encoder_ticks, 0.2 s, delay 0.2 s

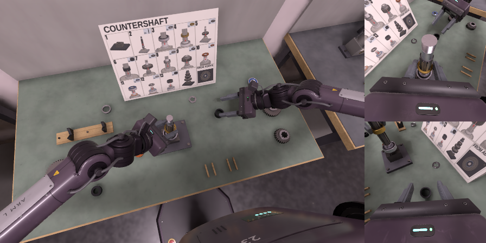R joints 69 71 -103 107 -19 14 -125, 470 -166 923, 30 70 -64, 92 -39 0, 62. L joints 45 69 -72 127 -29 -11 -118, 418 67 983, 35 -68 -64, -89 -45 -1, 41. Torso joints 804. Base. Camera 222 103 1577, 33 -13 -94, -26 -96 5
2830,2856,873,3269,1833,2204,624,62,2558,2828,1227,3499,1723,1923,711,41,804,0,0,2048

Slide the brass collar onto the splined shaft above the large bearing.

2830,2856,873,3269,1833,2204,623,72,2520,2807,1203,3456,1772,1925,653,31,804,0,0,2048
